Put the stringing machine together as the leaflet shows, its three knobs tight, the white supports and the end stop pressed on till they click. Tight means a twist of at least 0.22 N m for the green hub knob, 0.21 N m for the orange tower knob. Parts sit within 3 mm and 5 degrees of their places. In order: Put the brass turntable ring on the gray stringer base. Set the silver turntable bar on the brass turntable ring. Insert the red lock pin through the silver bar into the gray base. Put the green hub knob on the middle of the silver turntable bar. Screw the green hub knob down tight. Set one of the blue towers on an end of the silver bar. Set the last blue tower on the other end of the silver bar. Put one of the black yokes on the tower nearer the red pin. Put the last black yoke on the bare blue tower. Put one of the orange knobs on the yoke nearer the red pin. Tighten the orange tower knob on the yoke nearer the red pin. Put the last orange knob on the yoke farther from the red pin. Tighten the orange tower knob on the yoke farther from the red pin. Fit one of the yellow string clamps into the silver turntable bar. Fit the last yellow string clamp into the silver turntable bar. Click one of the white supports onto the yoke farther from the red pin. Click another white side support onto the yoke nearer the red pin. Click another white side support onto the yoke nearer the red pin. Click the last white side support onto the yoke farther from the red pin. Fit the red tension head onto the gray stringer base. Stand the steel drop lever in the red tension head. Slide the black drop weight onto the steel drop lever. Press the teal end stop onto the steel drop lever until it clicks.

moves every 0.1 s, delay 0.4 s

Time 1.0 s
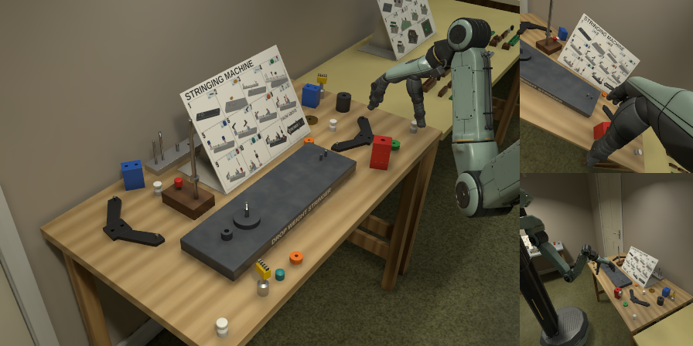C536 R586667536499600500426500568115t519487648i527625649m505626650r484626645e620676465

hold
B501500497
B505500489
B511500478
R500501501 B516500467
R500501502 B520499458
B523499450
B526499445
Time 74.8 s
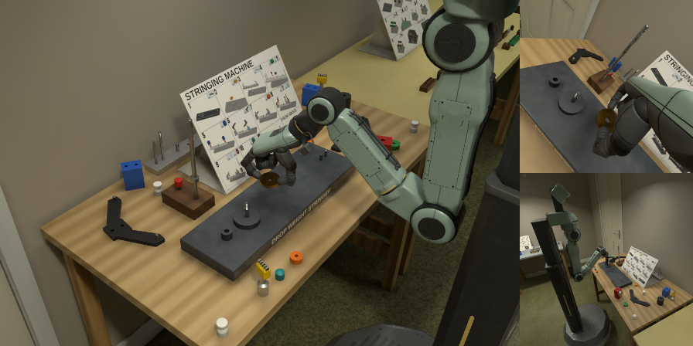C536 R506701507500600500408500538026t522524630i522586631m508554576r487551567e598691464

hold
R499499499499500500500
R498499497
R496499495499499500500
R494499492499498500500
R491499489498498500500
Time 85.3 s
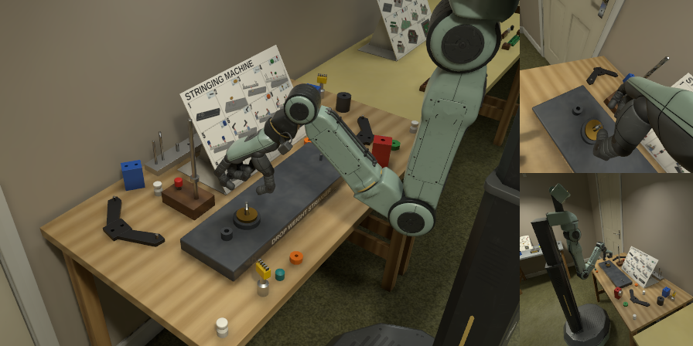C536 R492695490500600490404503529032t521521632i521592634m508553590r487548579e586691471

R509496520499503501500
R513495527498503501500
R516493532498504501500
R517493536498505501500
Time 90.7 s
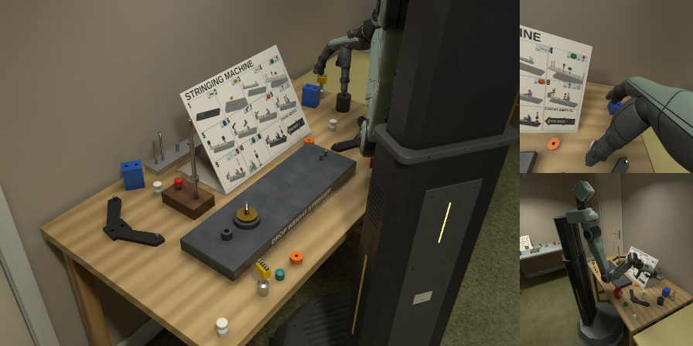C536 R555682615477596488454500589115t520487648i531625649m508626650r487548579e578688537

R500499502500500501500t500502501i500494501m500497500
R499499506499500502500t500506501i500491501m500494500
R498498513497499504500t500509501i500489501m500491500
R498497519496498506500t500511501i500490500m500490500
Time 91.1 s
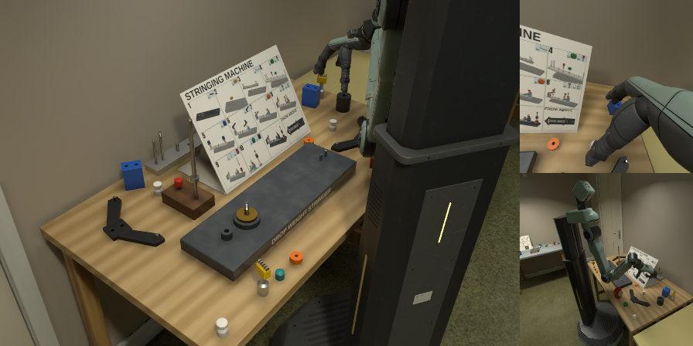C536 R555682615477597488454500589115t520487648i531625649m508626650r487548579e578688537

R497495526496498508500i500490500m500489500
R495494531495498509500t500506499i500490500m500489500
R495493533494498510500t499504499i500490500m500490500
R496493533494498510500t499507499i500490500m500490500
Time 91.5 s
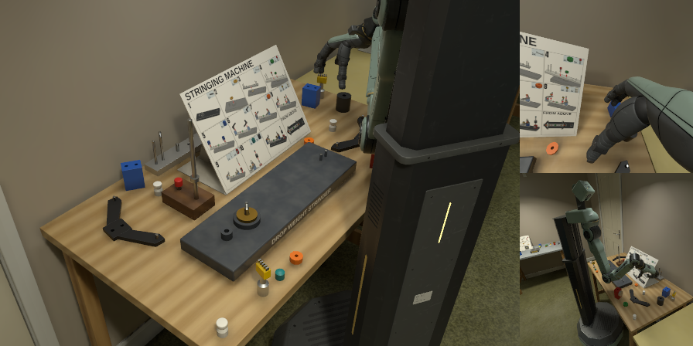C536 R555681619472595485453500588102t520494649i531614650m508617650r487548579e579687540

R495494533495498510500t500509500i500490500m500490500
R494495532495498511500t500509500i500490500m500489500
R491498529495499511500t500509500i500489500m500489500
R488502526495499510500t500509500i500494500m500489500
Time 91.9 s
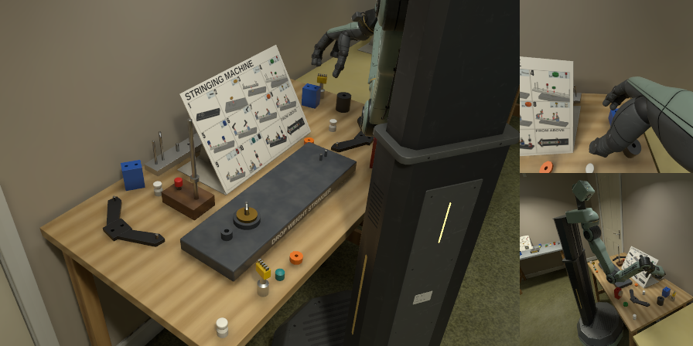C536 R552678634459587474449502586075t519505649i531598650m508602650r487548579e583680557

R483506520496499509500t500510500i500495500m500495500
R479510515496500508500t500510500m500496500
R475515510496500508500t500501499i500498499m500498499
R471518507497500508500t500504499i500497499m500496499r500500499
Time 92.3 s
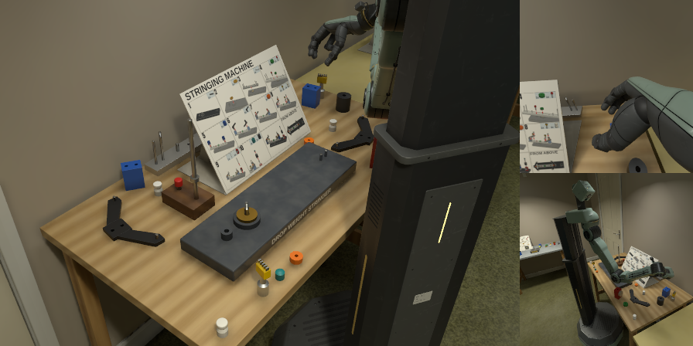C536 R548676645448578466446501584053t519516649i531587650m508589650r487548579e584675566

R470520505497501508500t500503500i500501500m501500500r500500501
R470520504497501508500t500502500i500500501m501500500r500500501
R470519504496500508500t500506499i500498499m500498499r500500499
R470519505496500507500t500502500i500501500m500501500r500500499
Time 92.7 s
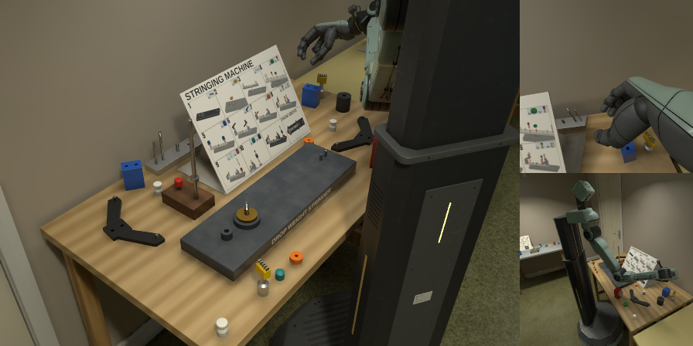C536 R538681652439568460445500583040t519524649i531583650m508584650r487548579e583671570

R471519505497500507500i500502500r500500501
R472518504497501507500r500500501
R476516503497501506500
R481513502498500505500
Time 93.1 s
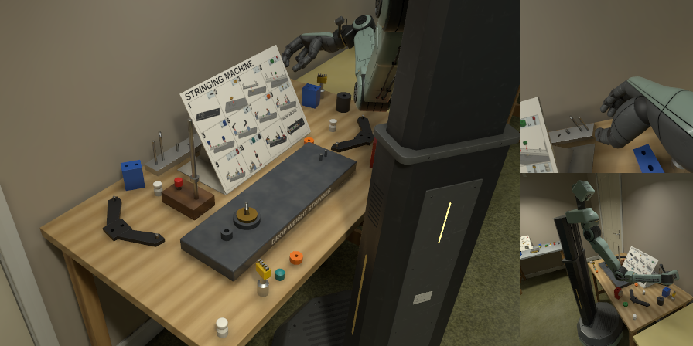C536 R525688654432558455444499583033t520529648i531581649m508582649r487549579e579672571

R487508501499500503500
R492505501500501502500
R496502500500501501500
hold
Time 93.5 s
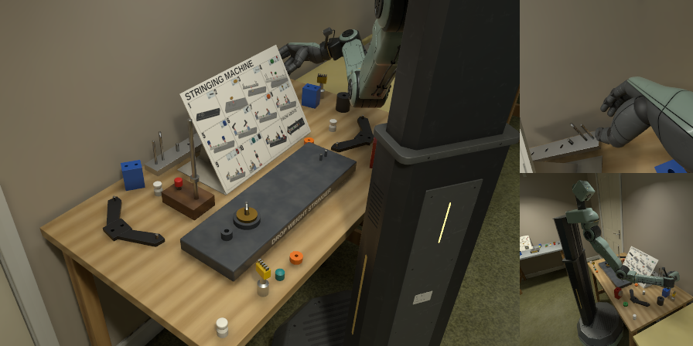C536 R514695655427549452444497583036t519529649i531584650m508584650r487548580e575670573

hold
hold
hold
R499501500
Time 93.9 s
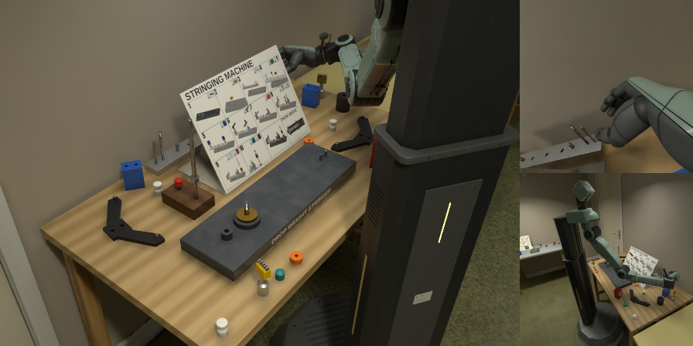C536 R510697656425546452445497583036t519529649i531584650m508584650r487548580e573669574

R497502499
R496502497
R496503497
R496503497
R496503497
R496502497
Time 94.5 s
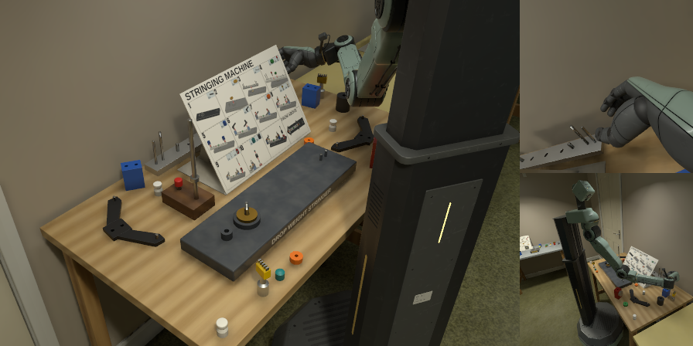C536 R509697655425546452445497583036t519529649i531584650m508584650r487548580e573670573

R496502498
R496503498
R496503497
R496502497
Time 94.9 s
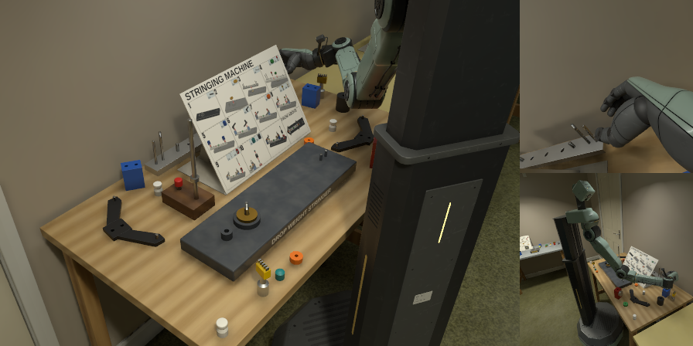C536 R508699654425546452445497583036t519529649i531584650m508584650r487548580e572671572

R496502497
R496503497
R496503497
R495503497
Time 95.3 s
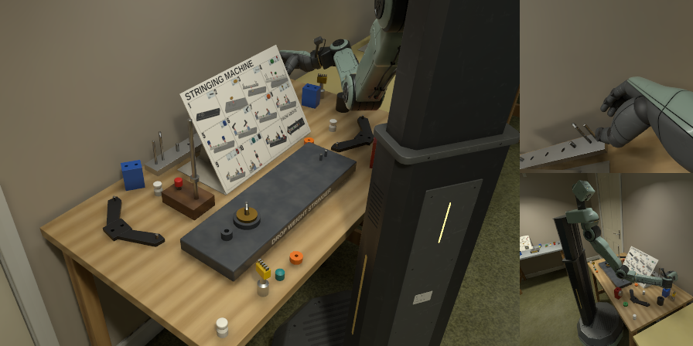C536 R506700653425546452445497583036t519529649i531584650m508584650r487548580e572671571

R495503497
R496503497
R496503497
R496503497
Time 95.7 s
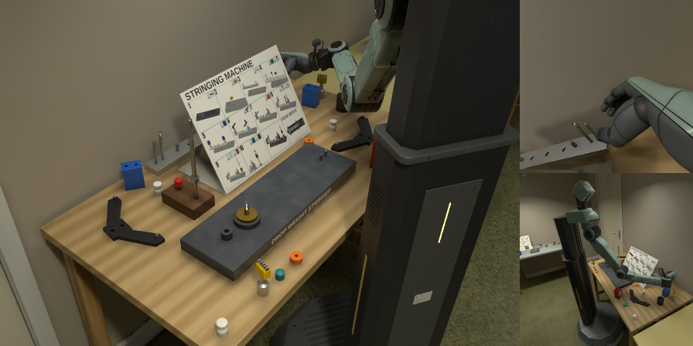C536 R504701652425546452445497583036t519529649i531584650m508584650r487548580e571672570

R496502498
R496502498
R496503497
R496503497
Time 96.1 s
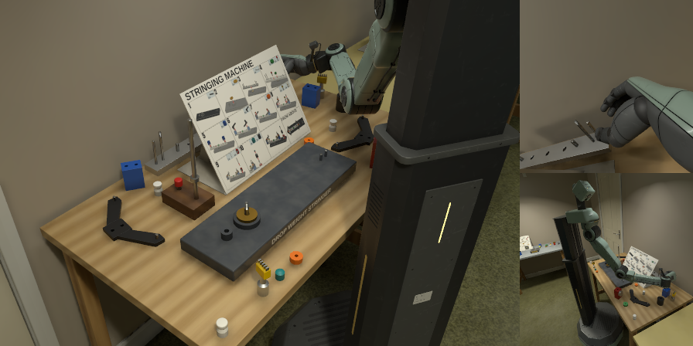C536 R502702650425546452445497583036t519529649i531584650m508584650r487548580e570673569

R496502497
R495502497
R495503497
R496502497
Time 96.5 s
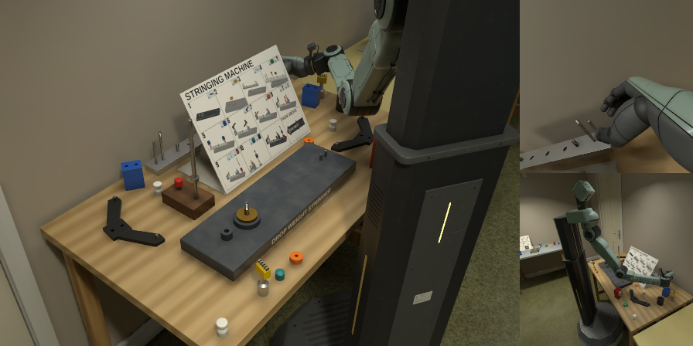C536 R500704649425546452445497583036t519529649i531584650m508584650r487548580e570674568

R496502497
R496503497
R496503497
R496503497
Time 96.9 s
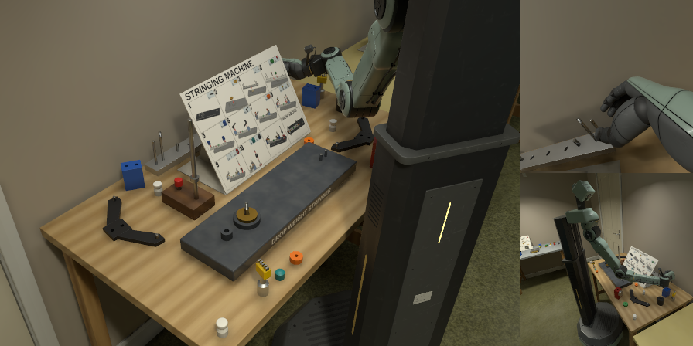C536 R498705648425546452445497583036t519529649i531584650m508584650r487548580e569674567

R496503498
R496503497
R496502497
R496502497
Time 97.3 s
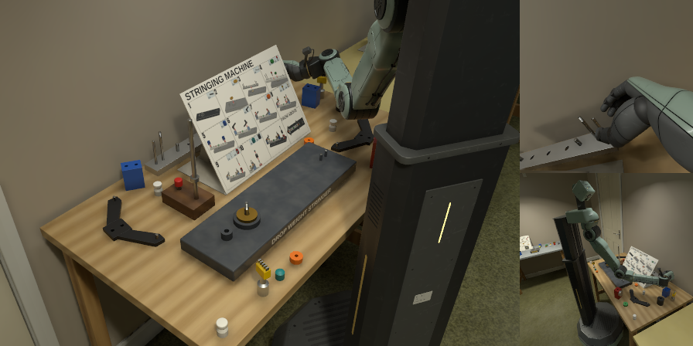C536 R497706647425546452445497583036t519529649i531584650m508584650r487548580e568675565

R496502498
R496503498
R496503497
R497503497
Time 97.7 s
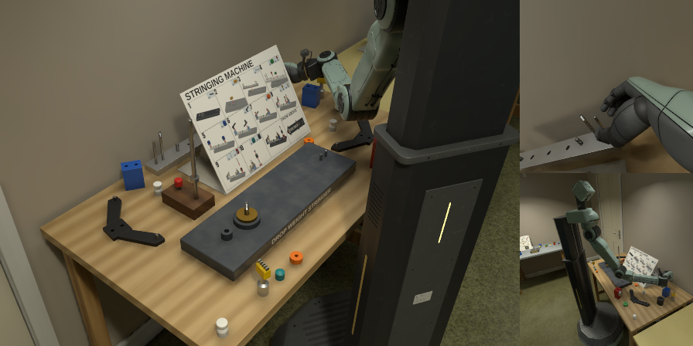C536 R495707645425546452445497583036t519529649i531584650m508584650r487548580e568676565

R496503497
R496503497
R496503497
R496502498
